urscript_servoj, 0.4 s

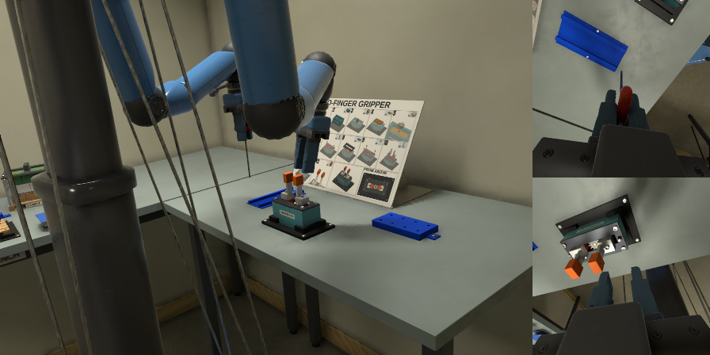R joints -23 2 102 13 -109 47, 381 -36 970, -16 16 -98, -35 -93 -9, 27. L joints 3 4 108 0 -113 -85, 452 232 1013, 0 0 -100, -99 -13 0, 16. Torso joints 843. Base. Camera -410 -699 1238, 68 68 -27, 68 -72 -10
servoj([-0.4083, 0.0337, 1.7852, 0.2184, -1.8949, 0.8176]) # right
rq_move(182) # right
servoj([0.0475, 0.0751, 1.8908, 0.0054, -1.9646, -1.4872]) # left
rq_move(213) # left
set_torso([0.843])
set_base([0.000, 0.000, 0.0000])

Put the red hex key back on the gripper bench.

servoj([-0.2275, -0.0017, 1.7316, 0.4357, -1.8912, 0.8563]) # right
rq_move(231) # left
set_base([0.000, 0.000, 0.0005])
